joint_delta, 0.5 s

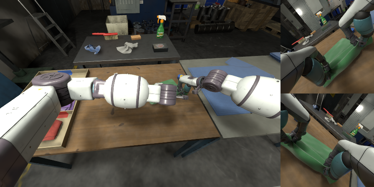R joints 63 73 -56 118 46 -44 34, 657 -335 849, 10 1 -99, 94 33 10, 0, tips 21 43 154, 29 63 155, 6 63 153. L joints 96 14 -97 112 26 -95 98, 612 -164 849, 10 2 -99, -99 1 -10, 1, tips 24 -50 151, 31 -72 154, 6 -71 153. Torso joints 454. Base. Head -6 50. Camera 205 -8 1406, 63 -6 -77, -10 -100 0

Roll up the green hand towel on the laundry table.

R571463497460640375412499t503530488i500479491m500493497 L508515556475623536448499t500481492i499518493m500507497 B500500500
